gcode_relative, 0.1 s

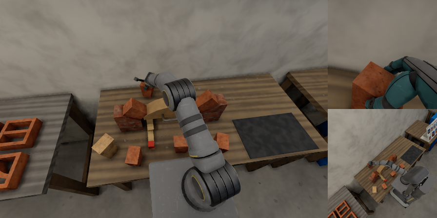R 682 163 92, 16 35 -93, 90 -43 -1, 52, tips 12 8 105, 18 73 106, 3 73 106. Base. Head -8 55. Camera 13 150 772, 57 -8 -82, -14 -99 0

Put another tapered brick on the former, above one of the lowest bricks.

G91 G1 X-10.1 Y-2.3 Z15.4 A3.0 B0.6 C4.0 S36.9
